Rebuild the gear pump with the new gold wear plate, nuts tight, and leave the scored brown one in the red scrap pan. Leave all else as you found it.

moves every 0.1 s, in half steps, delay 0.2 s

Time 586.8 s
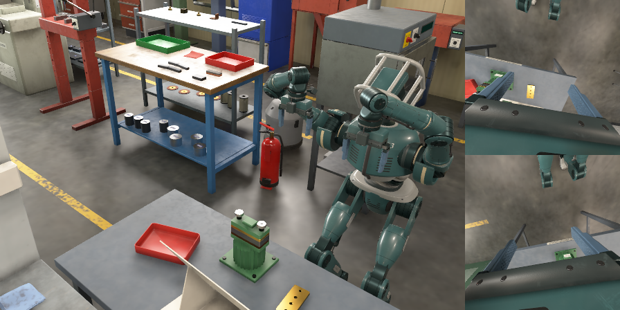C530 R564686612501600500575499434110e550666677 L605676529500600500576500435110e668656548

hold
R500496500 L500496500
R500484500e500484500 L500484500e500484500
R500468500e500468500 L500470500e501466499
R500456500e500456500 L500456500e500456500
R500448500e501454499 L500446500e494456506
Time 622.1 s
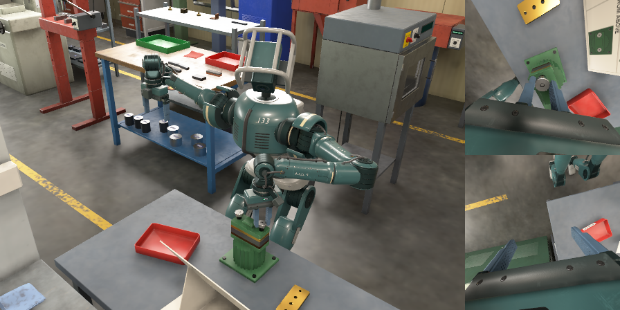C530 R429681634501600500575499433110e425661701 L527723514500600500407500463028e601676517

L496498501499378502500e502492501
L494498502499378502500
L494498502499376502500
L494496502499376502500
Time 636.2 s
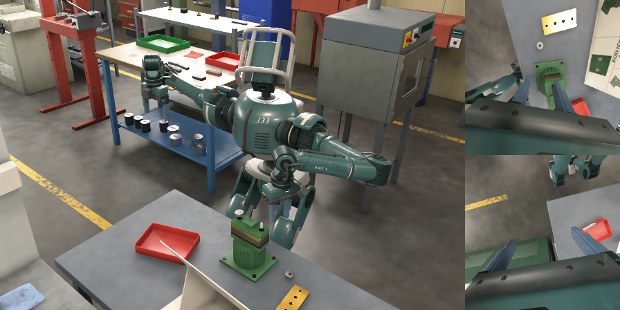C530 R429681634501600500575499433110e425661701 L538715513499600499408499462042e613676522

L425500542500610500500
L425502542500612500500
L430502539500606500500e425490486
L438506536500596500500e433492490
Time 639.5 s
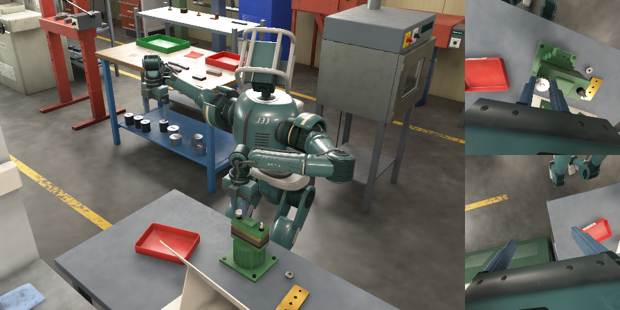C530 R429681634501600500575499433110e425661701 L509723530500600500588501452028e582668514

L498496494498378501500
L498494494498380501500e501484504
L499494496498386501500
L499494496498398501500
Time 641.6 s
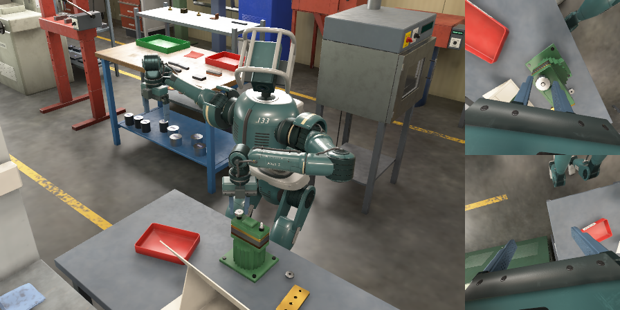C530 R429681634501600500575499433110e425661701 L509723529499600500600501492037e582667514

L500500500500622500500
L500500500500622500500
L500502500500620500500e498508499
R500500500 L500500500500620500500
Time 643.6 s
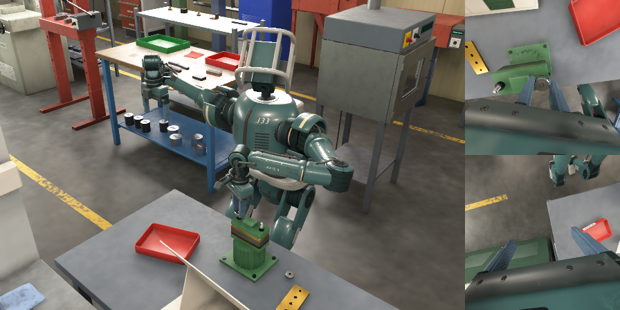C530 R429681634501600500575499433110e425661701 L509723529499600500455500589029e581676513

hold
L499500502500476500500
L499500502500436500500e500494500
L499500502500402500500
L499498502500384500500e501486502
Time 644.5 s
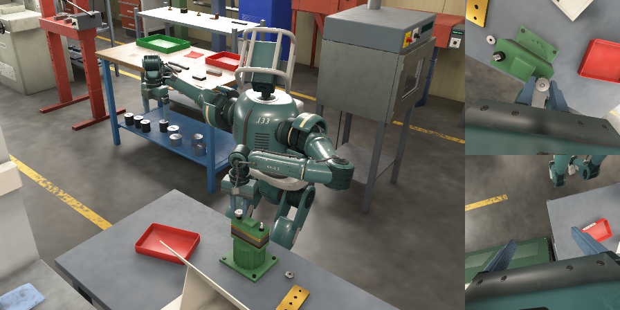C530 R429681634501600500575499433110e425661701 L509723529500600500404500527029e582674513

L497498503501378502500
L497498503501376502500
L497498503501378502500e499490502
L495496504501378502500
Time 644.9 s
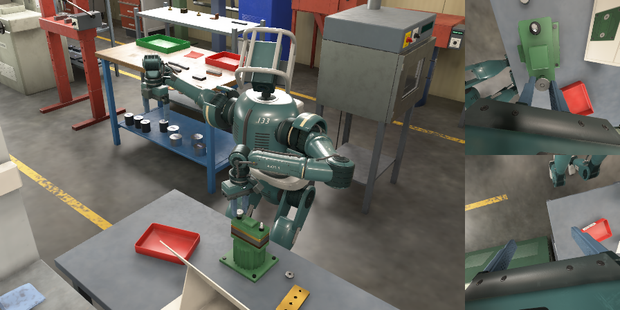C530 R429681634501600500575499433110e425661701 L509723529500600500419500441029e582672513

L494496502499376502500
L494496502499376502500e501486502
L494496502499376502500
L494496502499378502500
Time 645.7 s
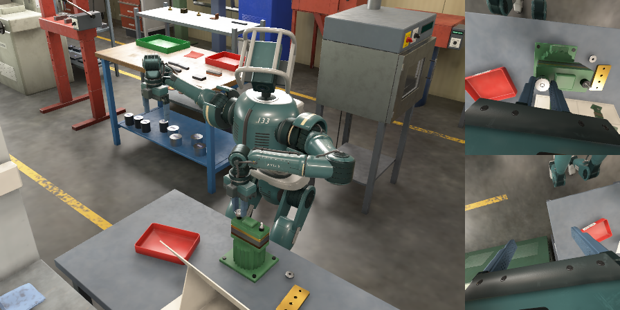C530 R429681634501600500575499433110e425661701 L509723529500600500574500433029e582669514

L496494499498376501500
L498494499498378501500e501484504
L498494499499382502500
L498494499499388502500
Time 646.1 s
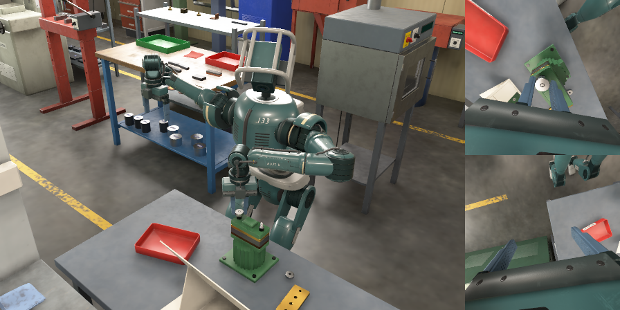C530 R429681634501600500575499433110e425661701 L509723530500600500599500517028e582667514

L498494499498416501500
L498494501498458501500
hold
L500494500501500502500
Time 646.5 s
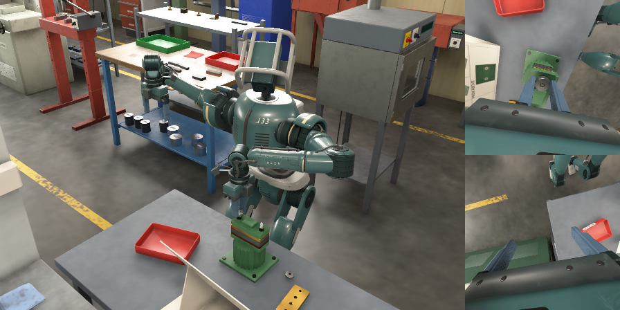C530 R429681634501600500575499433110e425661701 L509723529500600500559500581028e582665515

hold
hold
L500494500498500501514
L500494500498500501509
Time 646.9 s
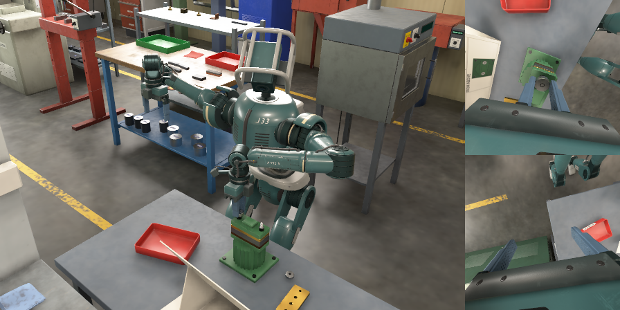C530 R429681634501600500575499433110e425661701 L509723529499600500555500584028e582665515

Le501490502
hold
L500502500502524499500
L500502500502564499500
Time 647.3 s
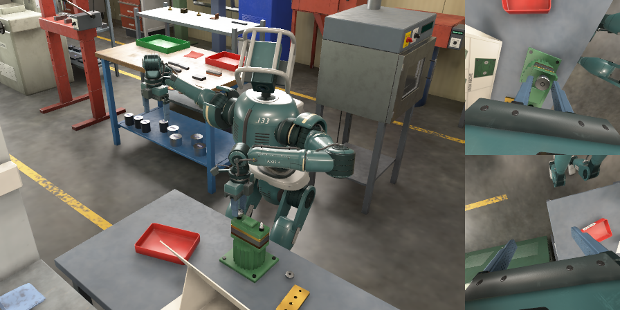C530 R429681634501600500575499433110e425661701 L508722529499600499555501584037e582664515

L500502500500596500500
L500502500500614500500e499508498
L500502500499620498500
L500500500498620501500
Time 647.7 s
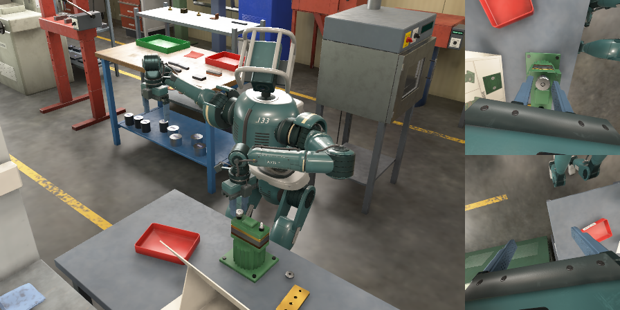C530 R429681634501600500575499433110e425661701 L508722529499600500583501555037e582665515

L500500500500620500500e501510498
L500500500500620500500
L500500500499620498500
L500502500499622498500e499508498
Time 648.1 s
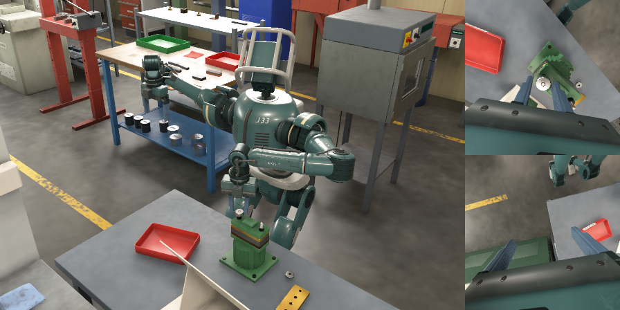C530 R429681634501600500575499433110e425661701 L508722529499600500595501470037e582667514

L500502500500620500500
L500500500500620500500
L500500500500622500500e498508499
L500500500500620500500
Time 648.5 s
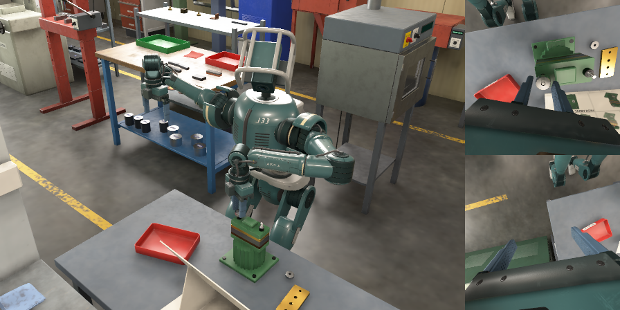C530 R429681634501600500575499433110e425661701 L508723529499600500537500407037e582670514

L500502500500620500500e500502500
L500502500498622501500
L500500500498622501500
L500500500499620498500
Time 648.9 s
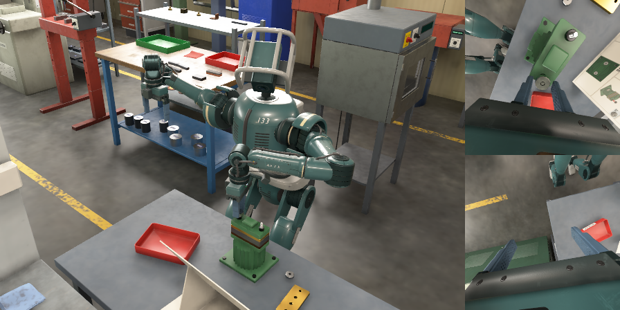C530 R429681634501600500575499433110e425661701 L508723529499600500450500413037e582671513

L500500500499620498500e498504499
L500500500500620500500
L500500500500620500500
L500502500500622500500e500504500
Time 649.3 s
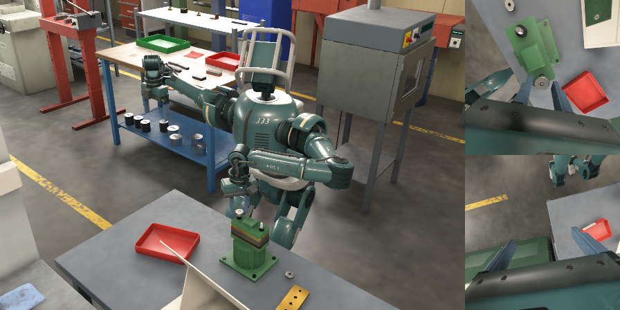C530 R429681634501600500575499433110e425661701 L508723529500600500401500485037e581673513

L498502501500618500500
L500500500500608500500
L500500500500582500462
L500500500500540500500
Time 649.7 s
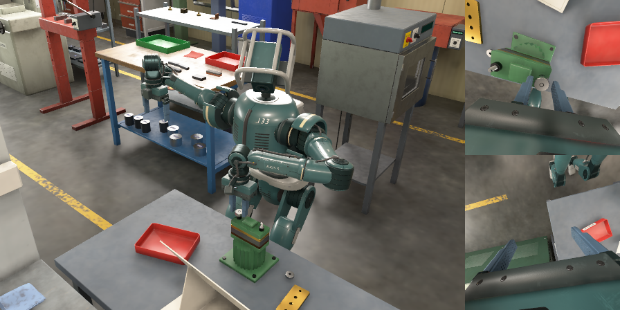C530 R429681634501600500575499433110e425661701 L508723529499600500426500567037e581674513

hold
hold
hold
hold
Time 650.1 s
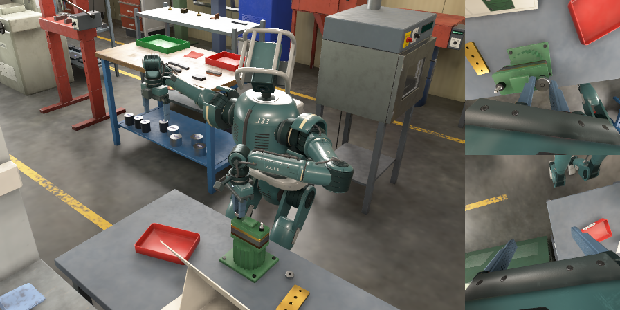C530 R429681634501600500575499433110e425661701 L509723529499600500455500589029e581676513

L499500502500476500500
L499500502500436500500
L499500502501402502500e502490501
L499498502501386502500
L499498502500380500500
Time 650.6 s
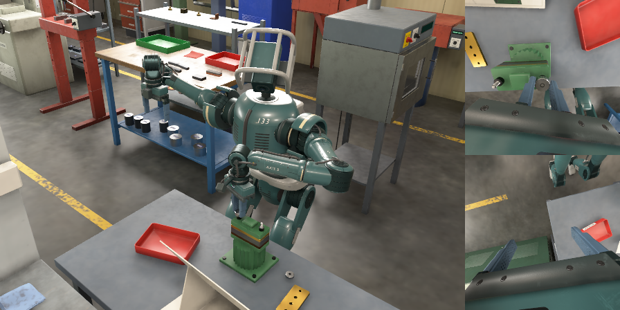C530 R429681634501600500575499433110e425661701 L509723529500600500438500578028e581676513

L499498502501378502500e501488502
L497498505501378502500
L497498503501376502500
L497498503501376502500
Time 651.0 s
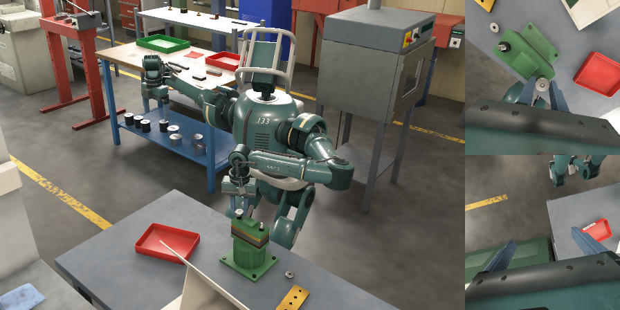C530 R429681634501600500575499433110e425661701 L509723529499600499400499505028e582673513

L497498503501378502500e501488502
L495496504501378502500
L495496504501378504500
L495496504501376504500e501492502
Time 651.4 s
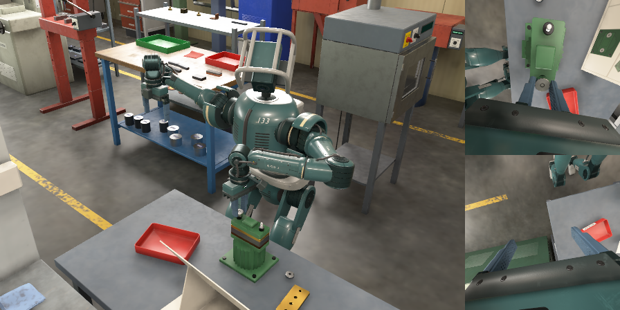C530 R429681634501600500575499433110e425661701 L509723529500600499434500425028e582672513

L494496502499376502500
L494496502499378502500e499488502
L494496502499378502500
L494496500499378502500e503484503
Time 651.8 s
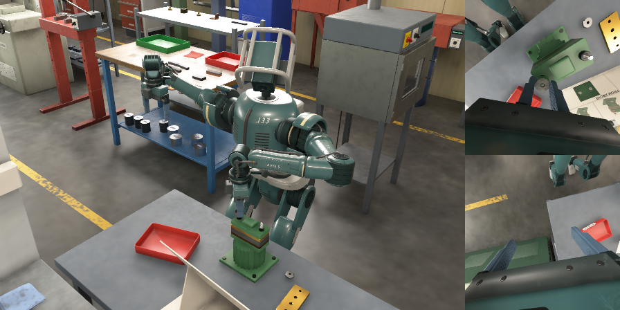C530 R429681634501600500575499433110e425660701 L509723529500600500517500402028e582670514

L496496499499376502500
L496494499499376502500
L496494499499378502500
L496494499498376501500e499486502
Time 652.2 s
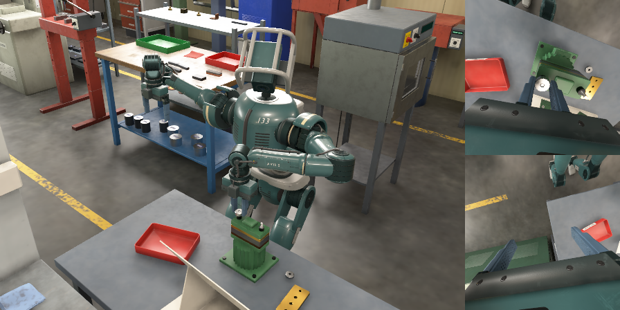C530 R429681634501600500575499433110e425661701 L509723530500600500588500452028e582668514

L498494499498376501500
L498494499498382501500e501482504
L498494499498388501500
L498494499499416502500
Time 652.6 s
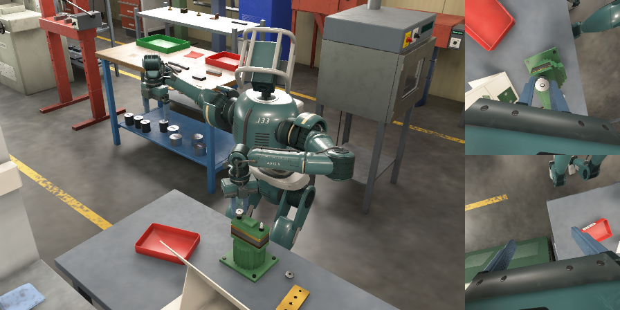C530 R429681634501600500575499433110e425661701 L509723530500600500593500538028e582666515

L499494498501460502500
hold
L500494500498498501500
hold
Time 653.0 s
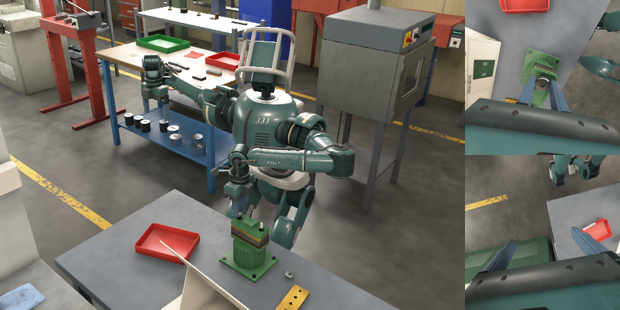C530 R429681634501600500575499433110e425661701 L508723529499600500556500583028e582664515

hold
hold
L500494500500500500514
L500494500500500500510
hold
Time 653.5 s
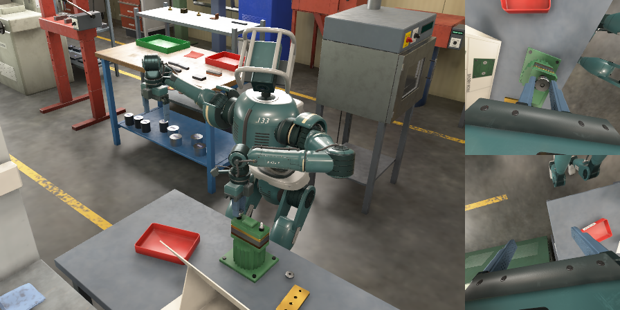C530 R429681634501600500575499433110e425661701 L508723529499600500555501584028e582664515

hold
L500502500500524500500
L500502500500564500500e500502500
L500502500500596500500
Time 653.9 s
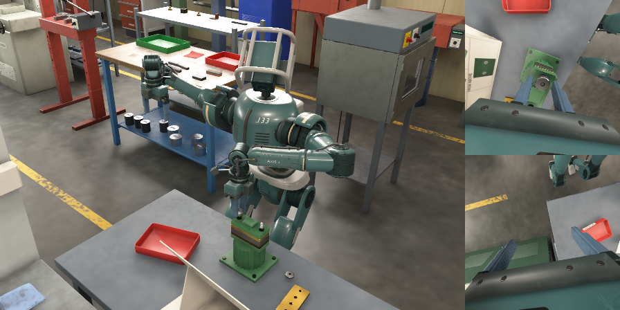C530 R429681634501600500575499433110e425661701 L508722529499600500555501584038e582664515

L500500500500612500500
L500500500499620498500
L500500500499620498500e499506498
L500502500500620500500
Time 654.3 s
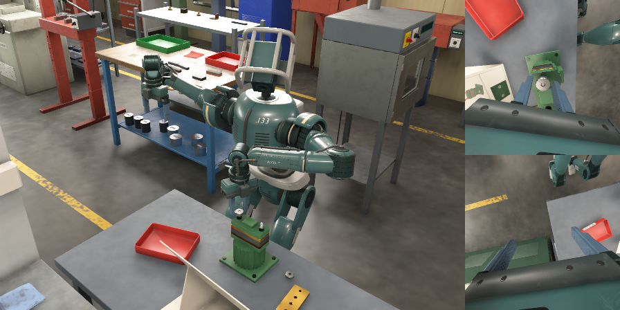C530 R429681634501600500575499433110e425661701 L508722529499600500593501536038e582666515

L500500500500620500500
L500502500500622500500e499508498
L500502500500620500500
L500500500500622500500
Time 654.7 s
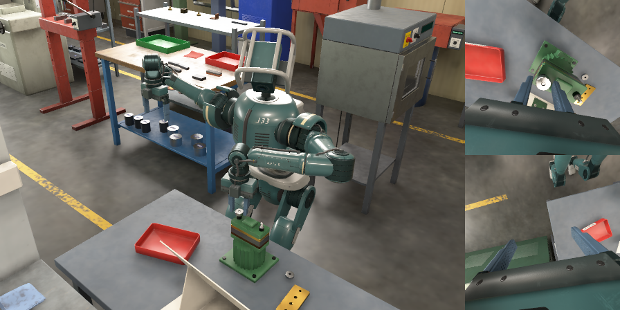C530 R429681634501600500575499433110e425661701 L508722529499600500586501449038e582668514

L500500500500622500500e499508498
L500500500500620500500
L500500500498620501500
L500502500498620499500e498506499
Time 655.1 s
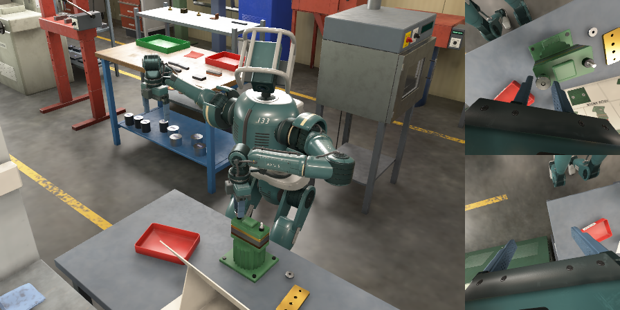C530 R429681634501600500575499433110e425661701 L508722529499600500515500401038e582670514

L500502500499620498500
L500500500500620500500
L500500500500620500500e502504499
L500500500500620500500
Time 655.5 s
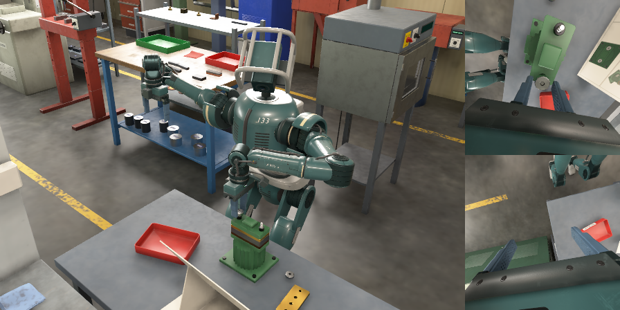C530 R429681634501600500575499433110e425661701 L508723529499600500432499427038e582672513

L500500500500620500500
L500502500500622500500
L500502500498622501500e500502500
L500500500498616501500
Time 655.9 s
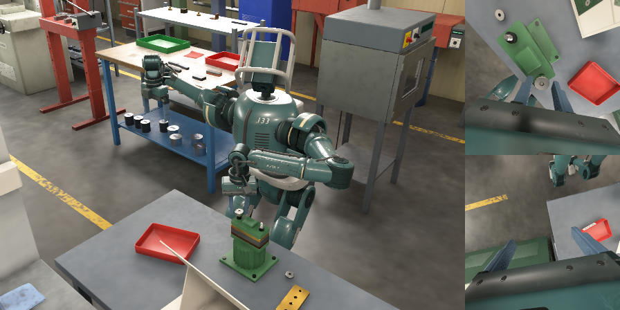C530 R429681634501600500575499433110e425661701 L508723529499600500400499507038e582674513

L500498500500610500500
L500500500500582500462
L500502500500540500500
hold
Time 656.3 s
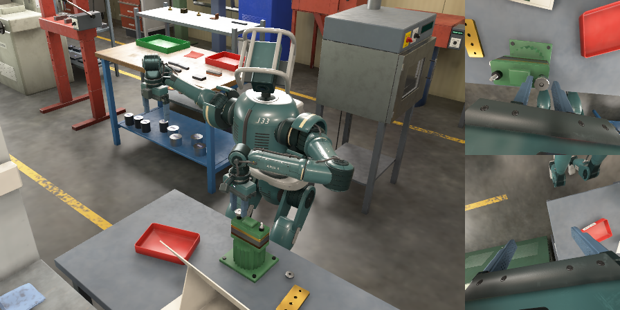C530 R429681634501600500575499433110e425661701 L508723529499600500440500580038e582675513

hold
hold
hold
L499500502500476500500
L499500502500436500500e500494500
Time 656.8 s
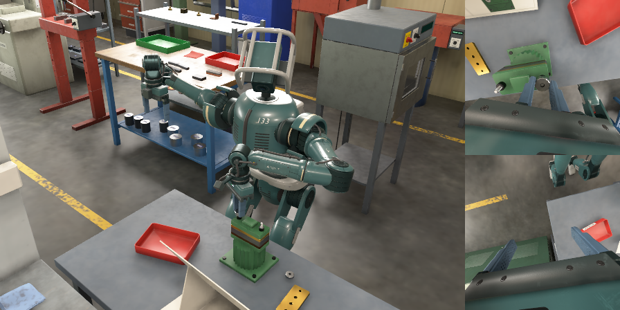C530 R429681634501600500575499433110e425661701 L509723529499600499455500590028e582676513

L499500502500402500500
L499500502500386500500e500492500
L499500502501378502500
L499500502501378502500e499490502
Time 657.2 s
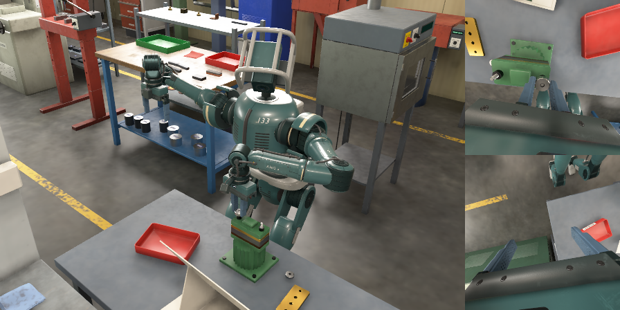C530 R429681634501600500575499433110e425661701 L509723529499600499424500565028e582675513

L497500503502378501500
L497498503502376501500
L497498503501376502500e501488502
L497498503501376502500
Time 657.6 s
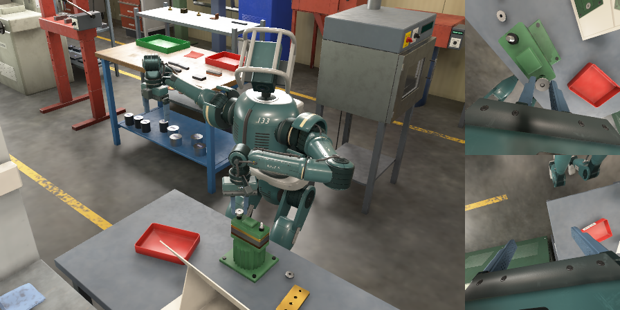C530 R429681634501600500575499433110e425661701 L509723529500600499401500483028e582673513

L495498504501376502500
L495498504501376502500e501488502
L494498502501378502500
L494498502499378502500
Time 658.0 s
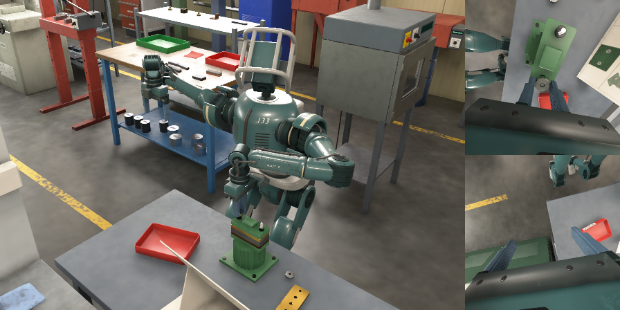C530 R429681634501600500575499433110e425661701 L509723529500600500452500412028e582672513

L494496502499376502500e501488502
L494496502499376502500
L496496501499376502500
L496496501499378502500e503486503
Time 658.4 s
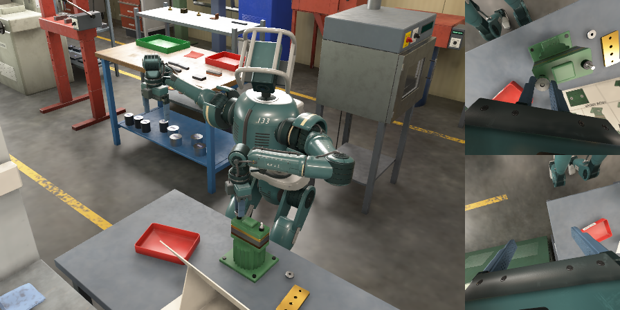C530 R429681634501600500575499433110e425661701 L509723529500600500538500408028e582669514

L496496499499378502500
L496496499499376502500
L496496499499378502500e503484503
L498494499499378502500
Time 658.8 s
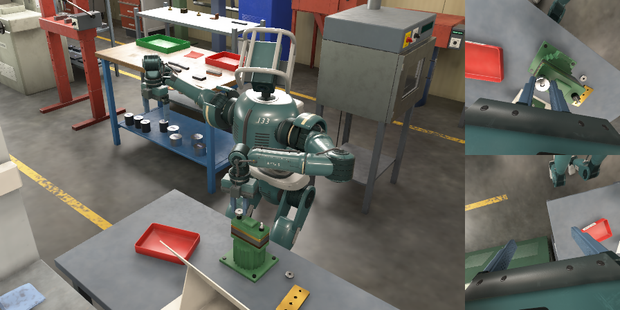C530 R429681634501600500575499433110e425661701 L509723529500600500596500472028e582667514

L498494499501382502500
L498494501501388502500
L498494501499416502500
L498494501498458501500
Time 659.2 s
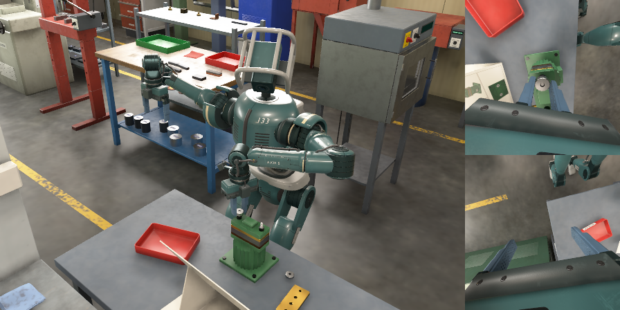C530 R429681634501600500575499433110e425661701 L509722529500600500582500557028e582665515

hold
hold
L498494501501500502515
L498494501501500502510
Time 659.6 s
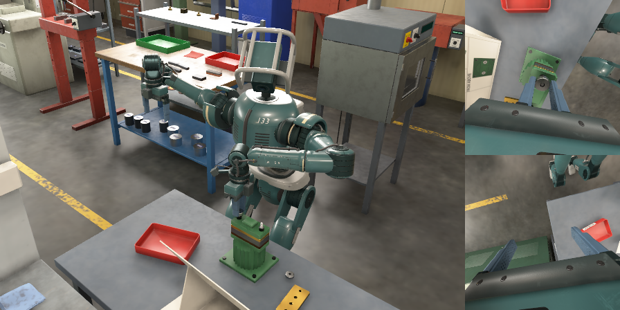C530 R429681634501600500575499433110e425661701 L509722529500600500555500584028e582664515

hold
L502502499
L502502499499508498500
L502502499499544498500e498498501
